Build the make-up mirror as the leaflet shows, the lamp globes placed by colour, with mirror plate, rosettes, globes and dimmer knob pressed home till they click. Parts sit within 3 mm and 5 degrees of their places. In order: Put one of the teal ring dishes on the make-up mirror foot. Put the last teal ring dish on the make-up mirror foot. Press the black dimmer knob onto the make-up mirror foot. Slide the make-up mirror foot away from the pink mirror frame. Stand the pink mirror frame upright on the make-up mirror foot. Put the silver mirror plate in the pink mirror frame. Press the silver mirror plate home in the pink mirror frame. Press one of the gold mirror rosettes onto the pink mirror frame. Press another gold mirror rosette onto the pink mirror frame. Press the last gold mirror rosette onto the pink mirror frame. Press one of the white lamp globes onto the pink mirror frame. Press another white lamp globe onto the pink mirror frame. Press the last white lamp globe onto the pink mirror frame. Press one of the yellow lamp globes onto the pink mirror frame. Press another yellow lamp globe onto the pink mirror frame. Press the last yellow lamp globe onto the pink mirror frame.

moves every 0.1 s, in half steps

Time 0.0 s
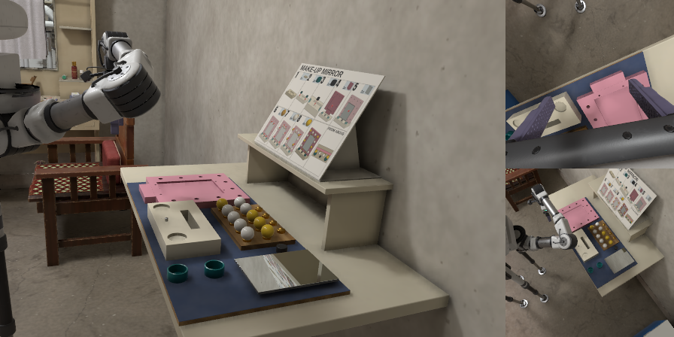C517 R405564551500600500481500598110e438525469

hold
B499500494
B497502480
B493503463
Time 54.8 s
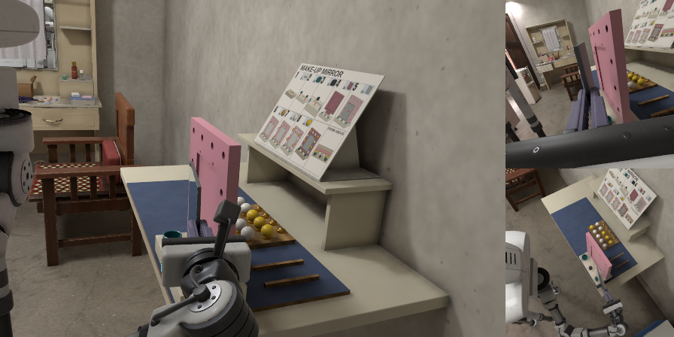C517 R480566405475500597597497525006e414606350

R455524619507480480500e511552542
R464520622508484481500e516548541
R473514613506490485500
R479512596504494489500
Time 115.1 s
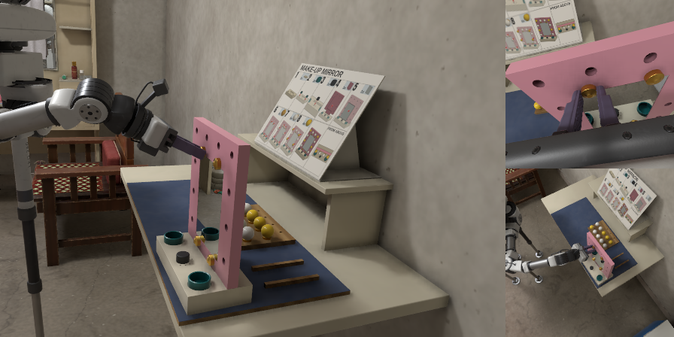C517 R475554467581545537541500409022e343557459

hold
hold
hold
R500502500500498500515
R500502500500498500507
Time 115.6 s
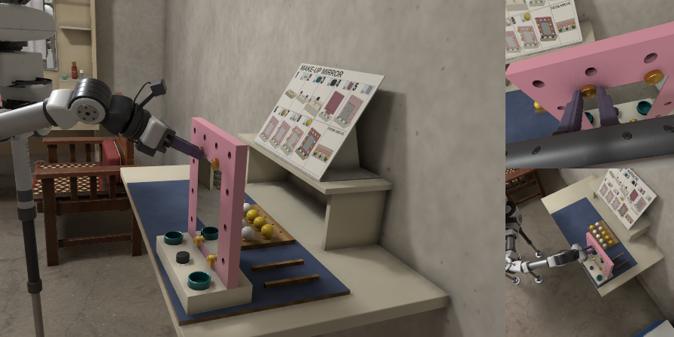C517 R474554467581545537542500409022e343558459

hold
hold
R500498500
hold
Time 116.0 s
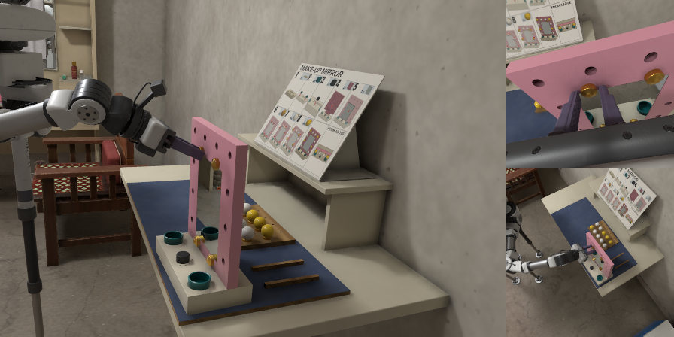C517 R474554467581545537542500409029e343558459

R496500498498500501500
R476502491490500503500
R455506486480496503500
R440516497463492508500
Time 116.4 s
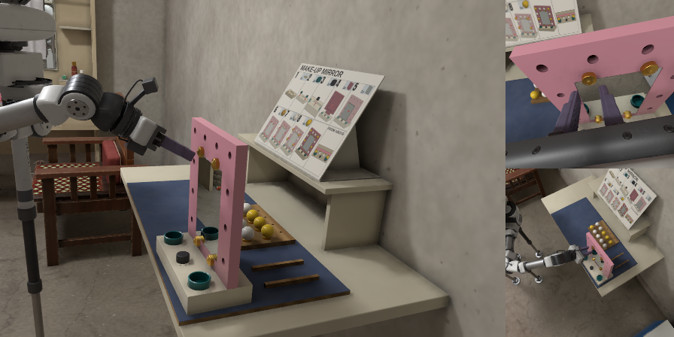C517 R468555465579551534544491410029e339556460

R438528517448486511500
R445534544439482516500e456436511
R455540564439478518513e472426513
R470544583441474522500
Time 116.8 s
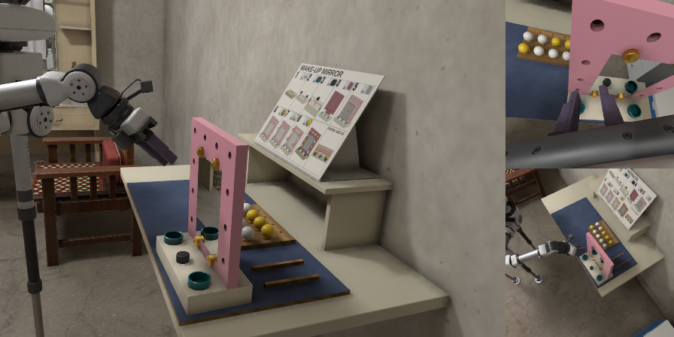C517 R457563475569571517558462428029e329545462

R485546594446472521500
R504542602452472519500
R516540605459474518500
R529538608465474516500e599466508
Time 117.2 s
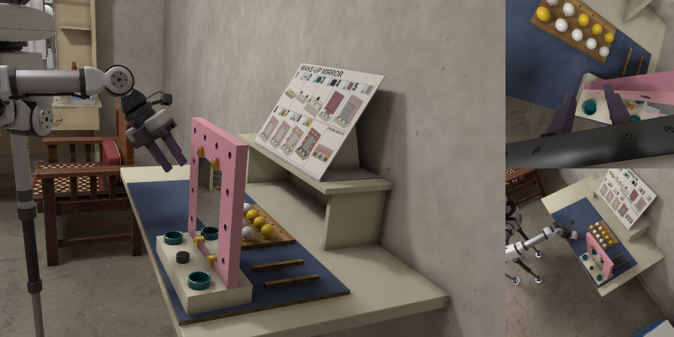C517 R459572497556583503576451457042e338530465

R536536608469476516500e618500504
R544538605471476514500e630506513
R546538601470474517500e639508525
R554538595470472520500e646508541
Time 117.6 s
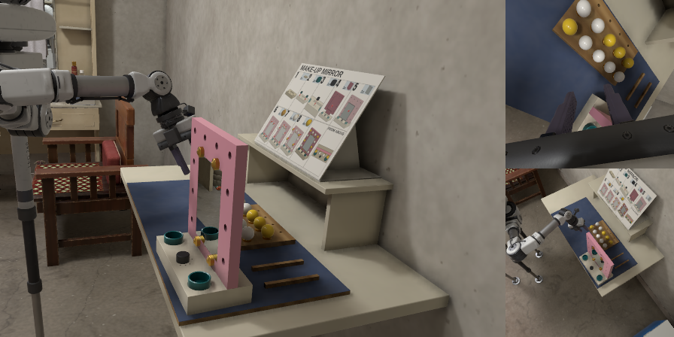C517 R468580519545589494587454483042e365530467

R560542590470470523500e644496559
R565544584468468524500e640488577
R566546578468468527500
R571552572468466531500
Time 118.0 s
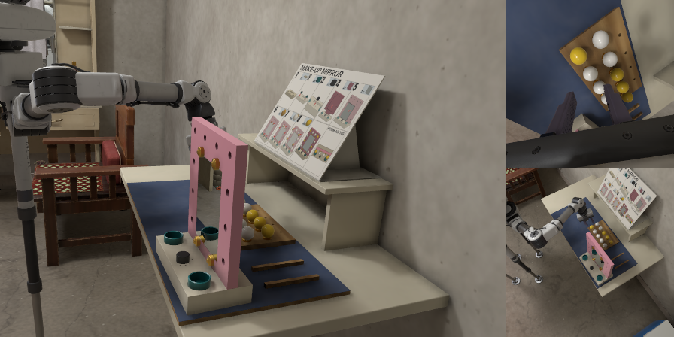C517 R482590536530593481595472513042e395529482

R574556562470466533500
R564554549476470531500
R552550533481474524500
R536540515488482517500
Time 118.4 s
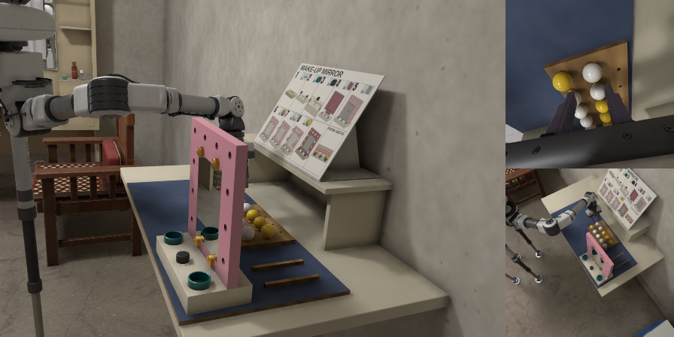C517 R495601545515594470593496536042e416534503

R522530503493490510500
R510516497
hold
hold
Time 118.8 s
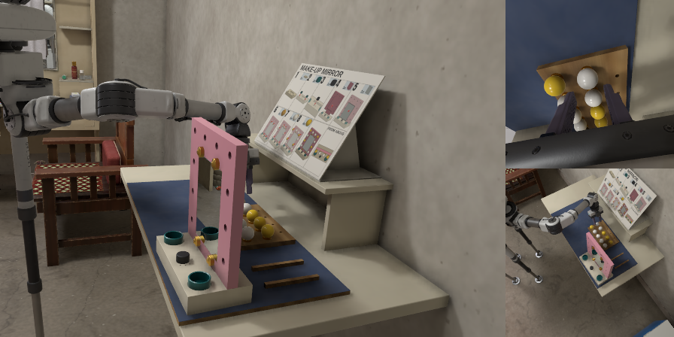C517 R497604545513594468592500538042e420537507

hold
R498520501
R498538501
R498544504
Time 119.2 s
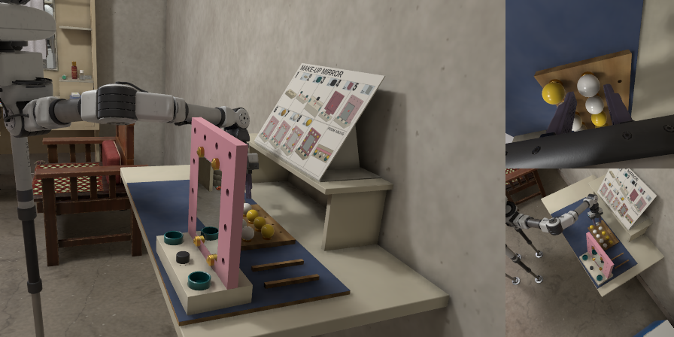C517 R497609545513594469592500538042e420539507

R498536504500500500483
R500520503
R500506500
hold
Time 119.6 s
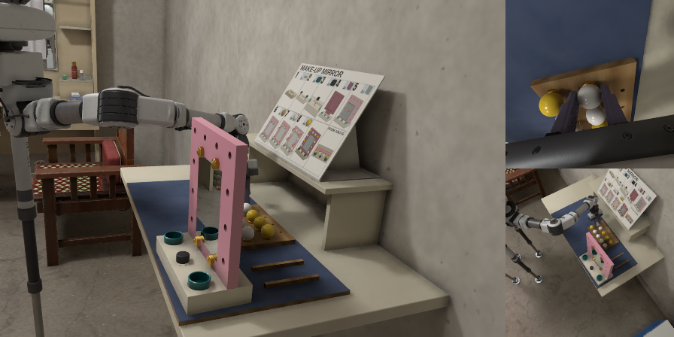C517 R497613546513594469592500538033e421541507

hold
hold
R500496500
R500476500502500499500
R497454500504504495500
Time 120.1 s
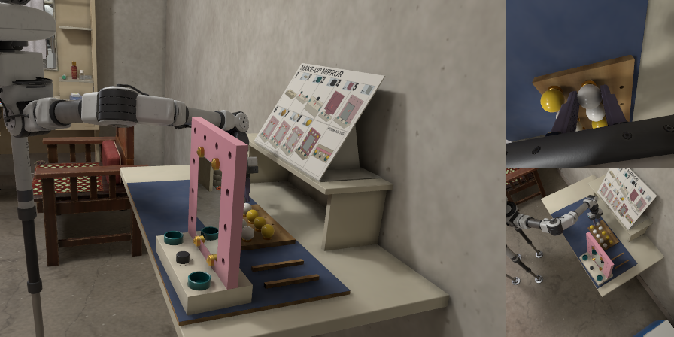C517 R496609546514594469592499538033e420540506

R490432490511514482500
R481424474522524469500
R460430450530530460500
R440446430533532460500e381484379
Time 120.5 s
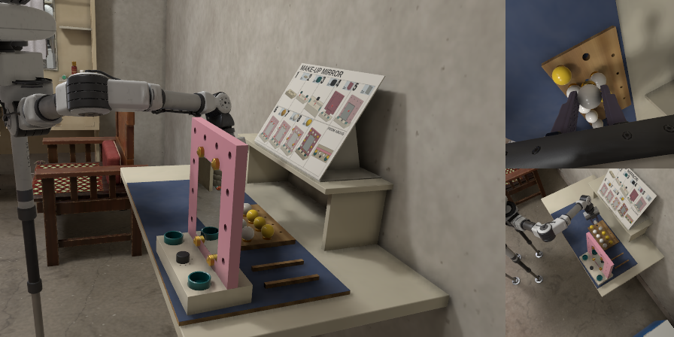C517 R490595538532593480594472519033e408532493

R429464416533530468500
R428478407529526476500
R428486401526522481500
R432488399521520484500
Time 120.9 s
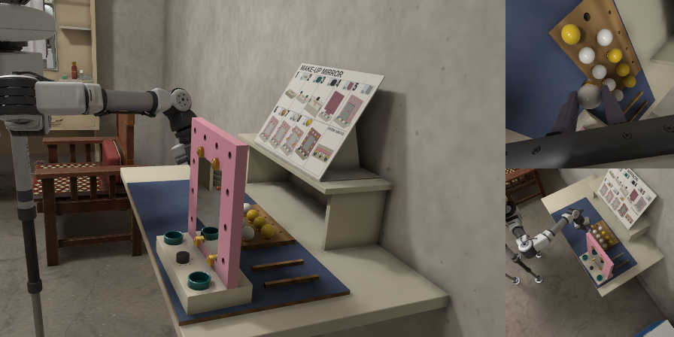C517 R475590519546588492588453495033e379533471

R435492396519520488500
R436498398518520491500
R439502396518518491500
R444502395520518490500
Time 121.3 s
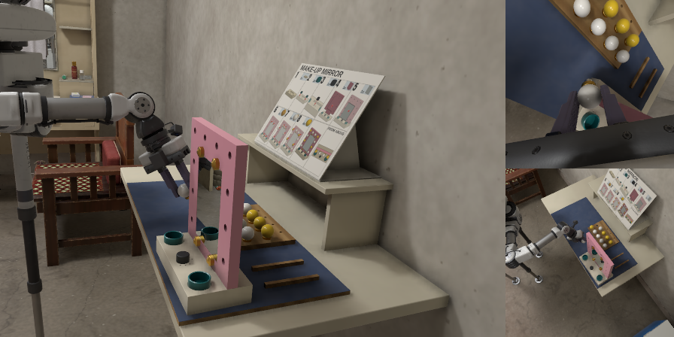C517 R462589497552585497582449476033e352540462

R453504390523520488500
R465506386528522487500
R484508382532522483500
R500510380538522481500
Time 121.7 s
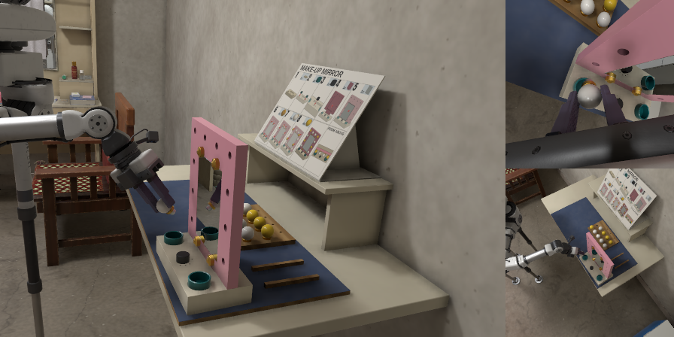C517 R455590473561579506571448452033e331554460

R518514381543524480500
R533516385547524480500
R547516390550522477500
R558518394555520476500
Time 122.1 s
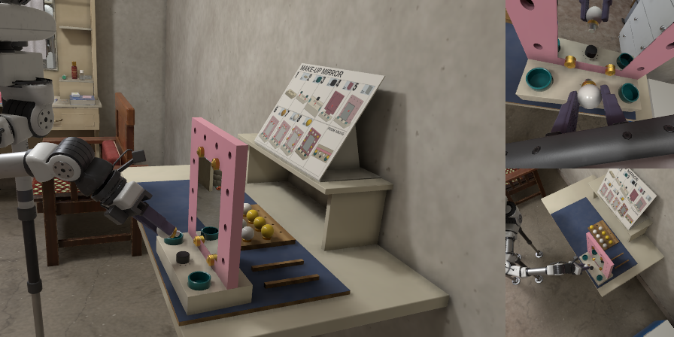C517 R463593449575563521554461425033e332571461

R567518402559516478500
R571518412560514483500
R568516431555512486500
R564514455546508488500
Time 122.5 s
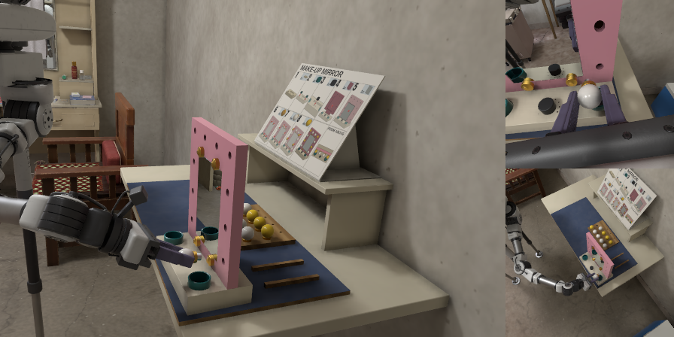C517 R476597431584541536543490410033e352583463

R551510482531504492500
R538508501518502497500
R522502506509502498500
hold
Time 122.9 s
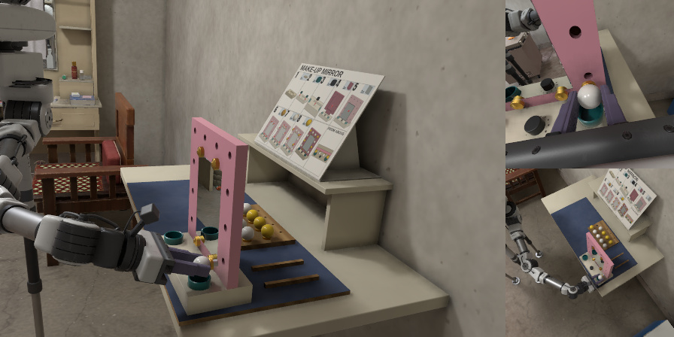C517 R483599430586534539541500409033e364584465

hold
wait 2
R510498503
R521498504
R523498508
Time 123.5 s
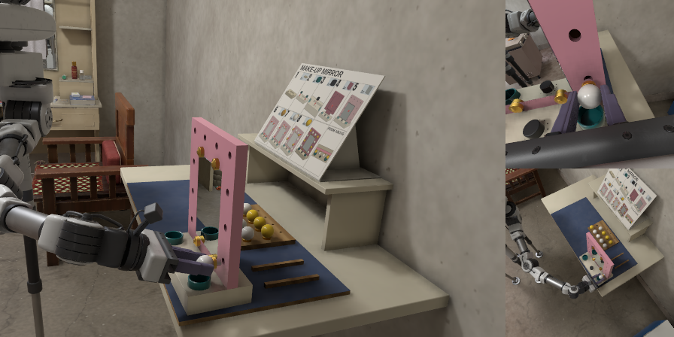C517 R485598431586534539542500409033e366584466

R518500507
R515500506
R513500508
R511500504
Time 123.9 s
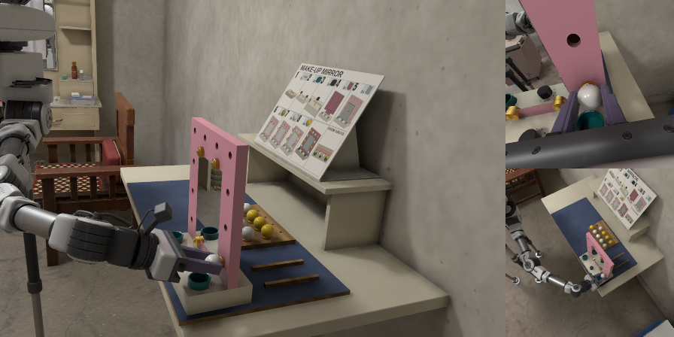C517 R488598432586534539542500409033e368583466

R510500503
hold
hold
R503502500
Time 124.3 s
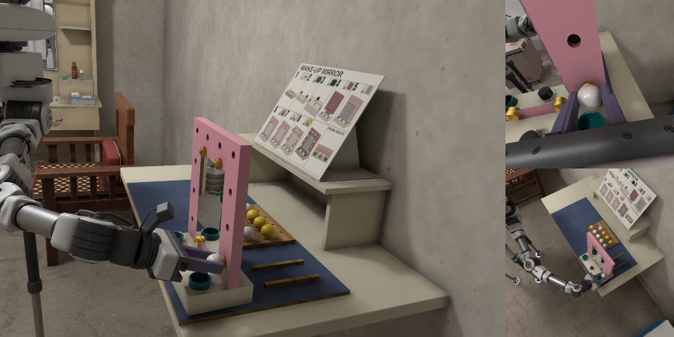C517 R489598432585534540542500409033e369583466

R500502500
hold
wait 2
R500500500500500500515
R500500500500500500509
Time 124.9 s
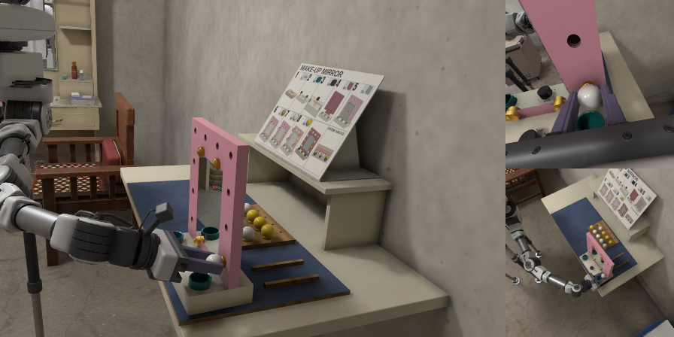C517 R489598432585534540542500409033e369583466

hold
hold
hold
hold
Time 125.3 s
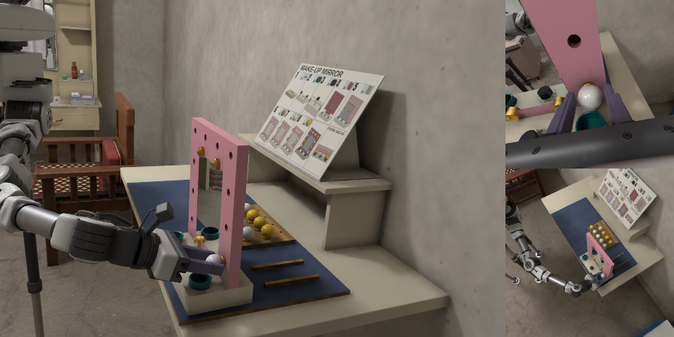C517 R489598432585534540542500409042e369583466

R488496494497500502500
R468490484492502503500
R445484484480502510500
R426484495460500520500
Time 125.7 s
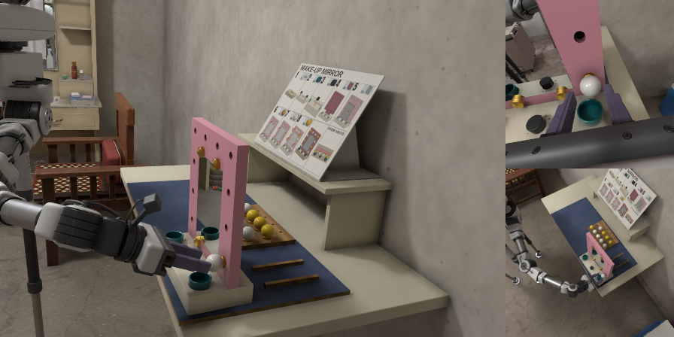C517 R481596430584542535541493409042e362582464

R421484522446498528500
R426484551443494530500
R436484578446490528500
R446482595451486524500
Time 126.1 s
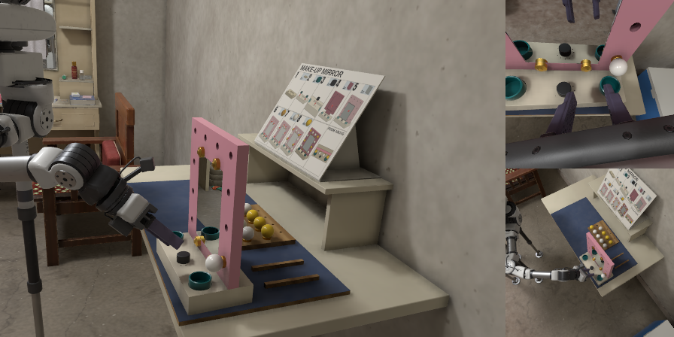C517 R466593442571568515549466420042e341569460

R456482608458484521500
R464486615464482519500
R468488617468480517500
R471486614469478516500
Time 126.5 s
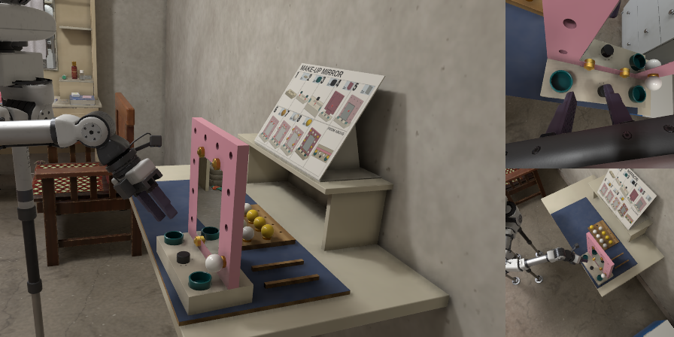C517 R458590466561580503564454438042e333554460

R475488614471476514500
R484494615469474516500
R498498614469472518500
R514500615467468522500
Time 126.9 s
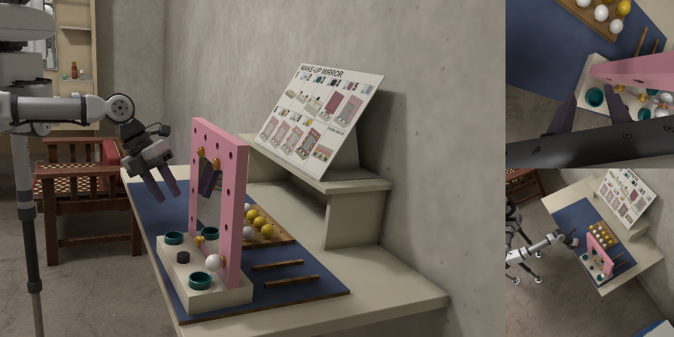C517 R456588490550586495579451463042e339540462

R531506612465466524500
R546512605465464526500
R559516596466462528500e657488539
R569518586467462530500e660508550
